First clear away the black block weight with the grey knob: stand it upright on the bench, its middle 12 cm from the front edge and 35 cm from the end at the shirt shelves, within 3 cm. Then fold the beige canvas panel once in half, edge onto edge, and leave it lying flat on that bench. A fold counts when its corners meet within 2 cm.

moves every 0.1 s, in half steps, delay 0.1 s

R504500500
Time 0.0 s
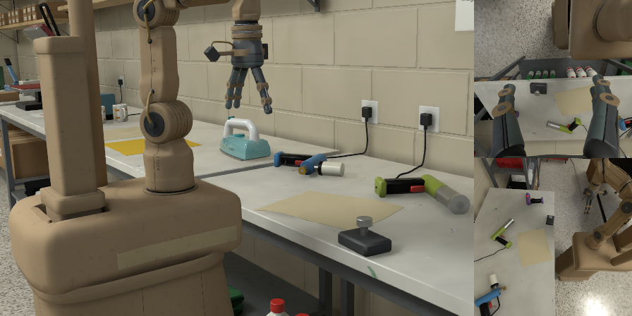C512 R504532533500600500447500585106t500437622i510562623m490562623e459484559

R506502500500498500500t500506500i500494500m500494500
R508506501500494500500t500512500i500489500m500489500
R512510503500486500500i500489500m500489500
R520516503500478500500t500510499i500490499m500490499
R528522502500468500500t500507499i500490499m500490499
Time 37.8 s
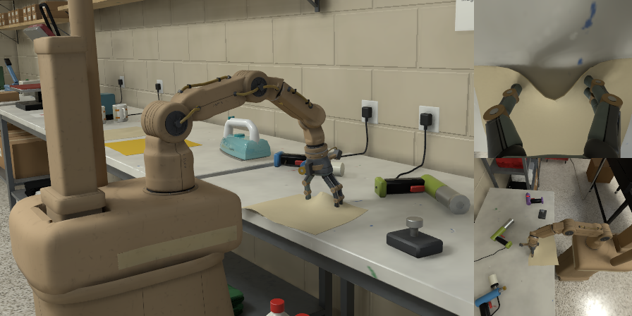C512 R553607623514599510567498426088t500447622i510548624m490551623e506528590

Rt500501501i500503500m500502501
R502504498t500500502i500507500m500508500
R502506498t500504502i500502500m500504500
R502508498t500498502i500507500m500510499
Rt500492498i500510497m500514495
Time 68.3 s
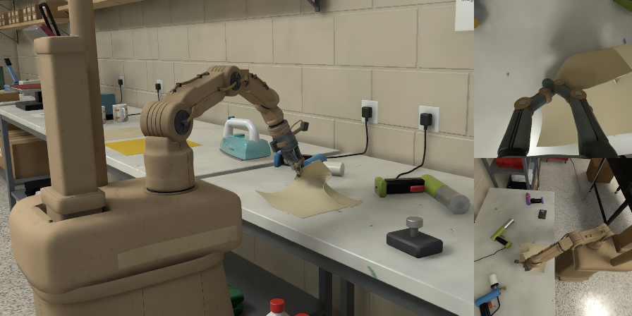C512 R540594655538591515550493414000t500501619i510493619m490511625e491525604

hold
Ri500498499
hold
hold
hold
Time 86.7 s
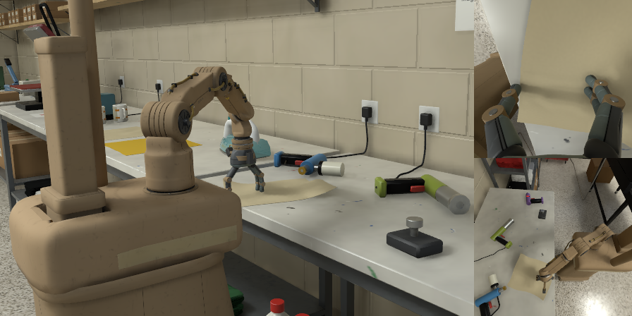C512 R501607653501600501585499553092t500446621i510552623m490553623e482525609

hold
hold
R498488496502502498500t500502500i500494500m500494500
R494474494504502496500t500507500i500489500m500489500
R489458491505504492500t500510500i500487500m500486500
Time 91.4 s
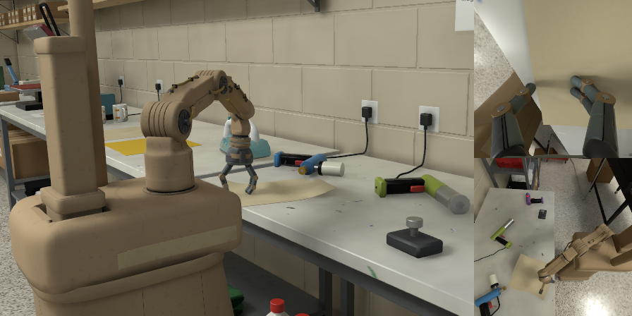C512 R496606653492600497597509524049t500468622i510531622m490532622e482528609

R475506482498496500500
R466504476500494502500
R464506475500492502500i500499501m500498501
R464506475498494502500m500497501
R464506475498494504500i500497500
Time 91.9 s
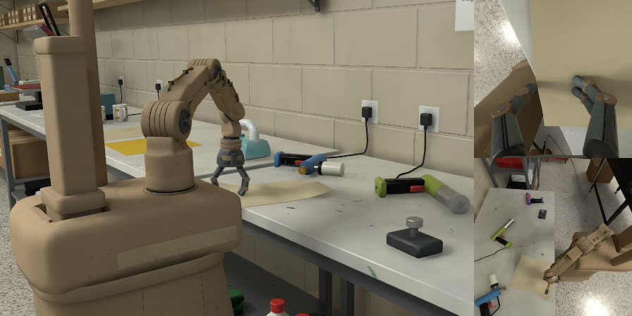C512 R489606649493600498595507529052t500468622i510534623m490534623e478520608

R466506474498494504500m500496500
R472506478496494502500m500495500
R479506483i500497500
R487506491498498504500m500495500
Rm500495501
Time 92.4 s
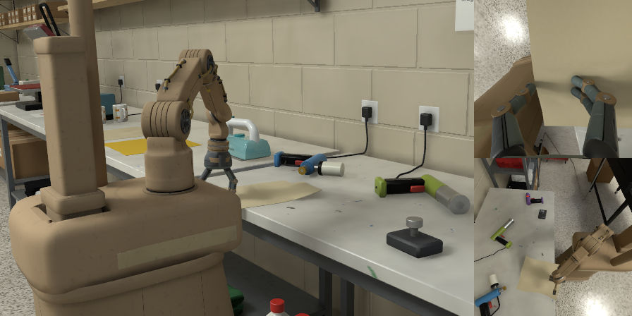C512 R481606644494600497594507534050t500468622i510532623m490533623e474514607

Ri500498501
hold
R500504496
R500494496500500498500
R500480496502500494500
R498464496505500488500i500501500m500501500
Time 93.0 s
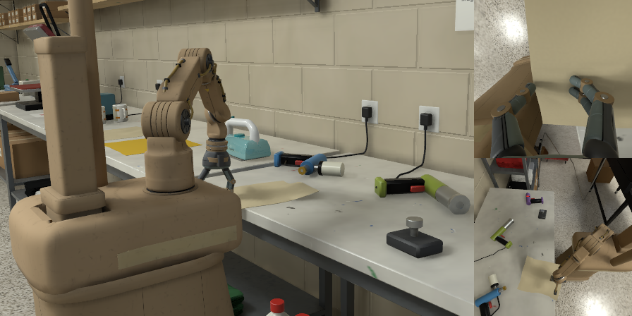C512 R481606643494600497594506535047t500468622i510530624m490529624e474514606

R496458496509500479500m500503499
R494466496508502475500
R494478496508502473500
R492488495508502473500
R492492495508500475500m500501500
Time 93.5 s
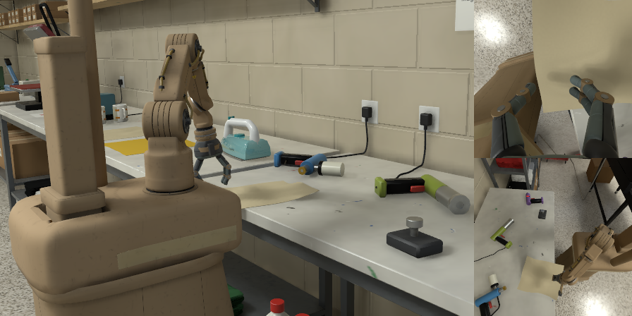C512 R480597643511599503593488534049t500468622i510531624m490531623e466505601

R492494495510500475500
R492498495510502473500
R490498497508502473500
R490496497508502475500
R492496495510502475500
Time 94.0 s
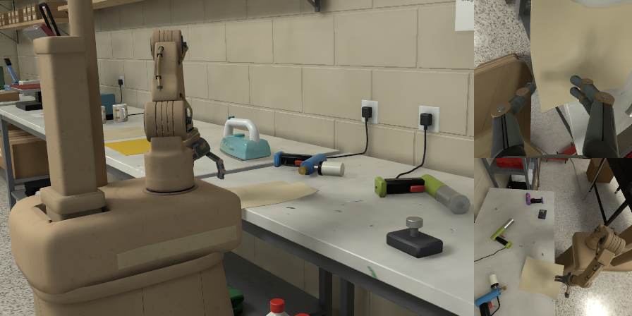C512 R477595642539591512586459531049t500468622i510531624m490532623e458503600

R494498494510502473500
R494498494508502473500
R492496497508502477500
R494498498507500483500
R498498498505500490500
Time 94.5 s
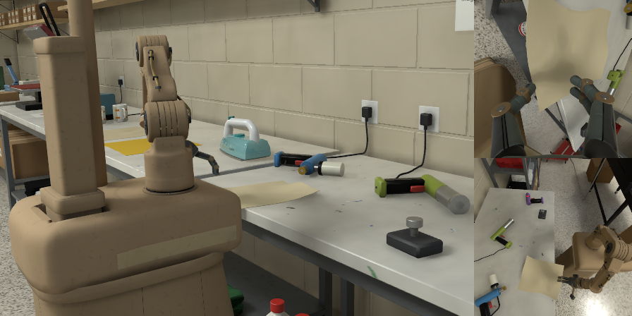C512 R474594641560578519574437525049t500468622i510531624m490532623e449506601

hold
R504500498500500498500
hold
R502500500
R502502500
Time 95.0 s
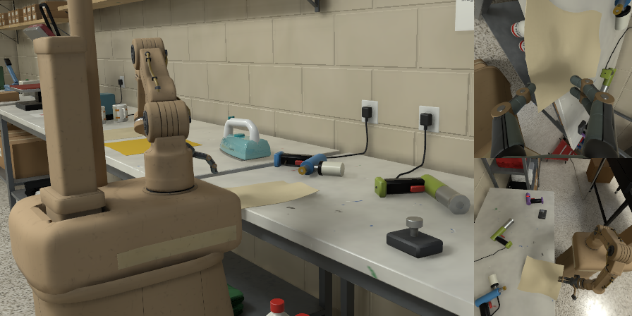C512 R474594641564574521570433523049t500468622i510531624m490532623e447507601

R502510500498504500500
R500518500496506498500
R498530502492510499500
R498542502490514499500
R500546502490516499500
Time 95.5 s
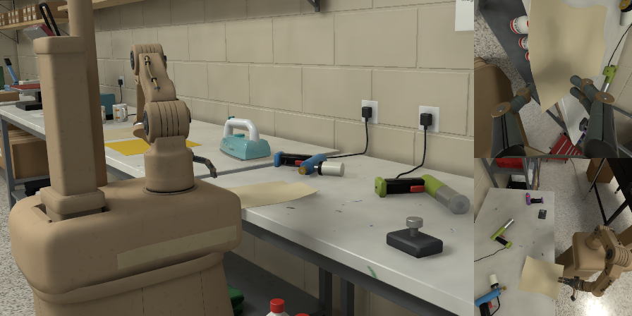C512 R473597641565574517570433523049t500468622i510531624m490532623e445512604

R502542504490516499500
R512532505492510499500
R523518506496506498500
R531508506498502500500
R532502506
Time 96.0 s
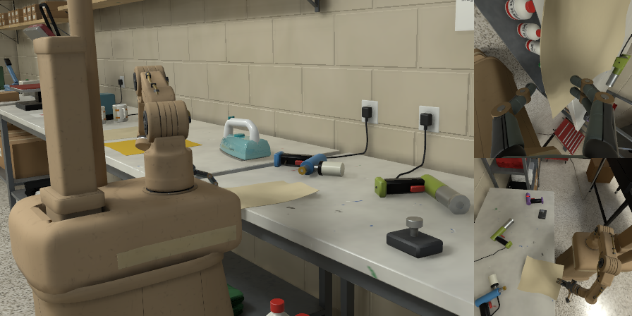C512 R475608642568573500571433519049t500468622i510531624m490532623e446524610

R529498506
R523498506
R514500503
hold
hold
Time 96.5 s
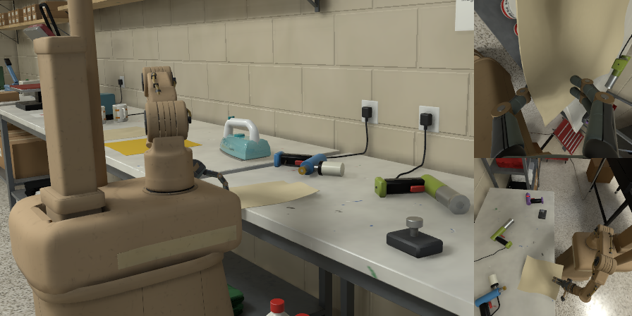C512 R481608644568573500572433520049t500468622i510531624m490532623e450524611

hold
Rt500505500i500494499m500495500
hold
Rt500505500
Rt500505500i500495500m500495500
Rt500505500i500496500m500495500
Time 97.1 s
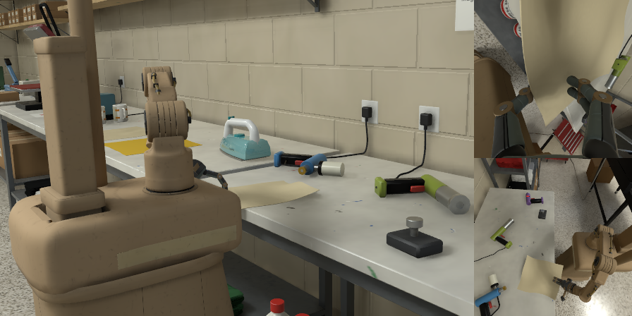C512 R481608644568573500572433520040t500472622i510526623m490527623e450524611

Rt500505500i500496500m500495500
Rt500505500i500496500m500495500
Rt500505500i500496500m500495500
Rt500505500i500496500m500495500
Rt500505500i500496500m500495500
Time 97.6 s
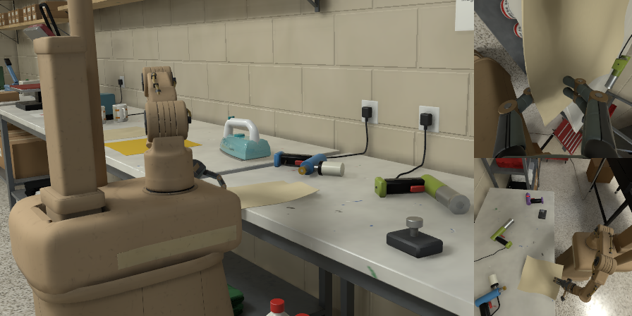C512 R481608644568573500572433520026t500479622i510520623m490520623e450524611

Rt500505500i500496500m500495500
Rt500505500i500496500m500495500
Rt500505500i500496500m500495500
Rt500505500i500496500m500495500
Rt500505500i500496500m500495500
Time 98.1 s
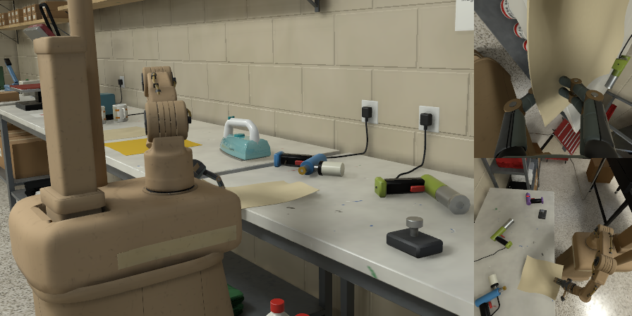C512 R481608644568573500572433520013t500486622i510515623m490514623e450524611

Rt500505500i500496500m500495500
Rt500505500i500495500m500495500
Rt500506500m500494500
Rt500502499i500494499m500499499
Rt500503499i500497499m500496499
Rt500515493i500488495m500487495
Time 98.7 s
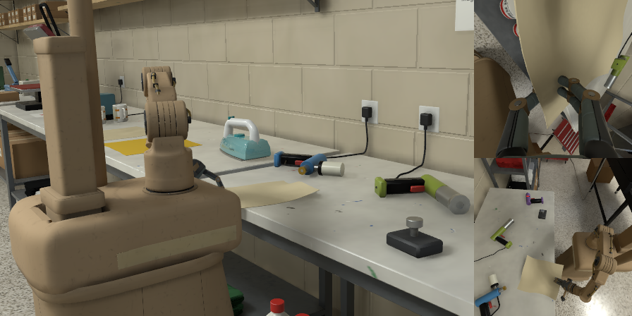C512 R481608644569573501571433520008t500490623i510513624m490513624e450524611

Rt500525485i500479490m500479490
Rt500530479i500473486m500473486
Ri500474487
Rt500526481
hold
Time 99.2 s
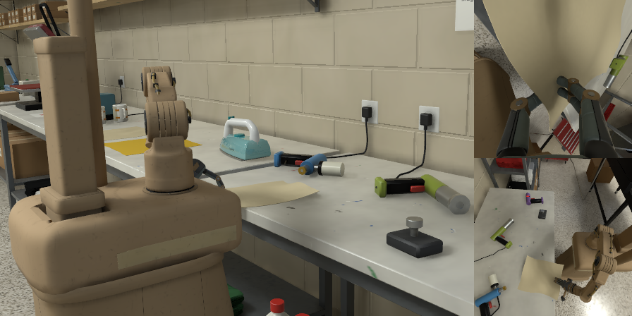C512 R481607644569572501571432520002t500495621i510512623m490512623e449524611

hold
hold
hold
hold
R504494500499500508500
R504478500499500512500
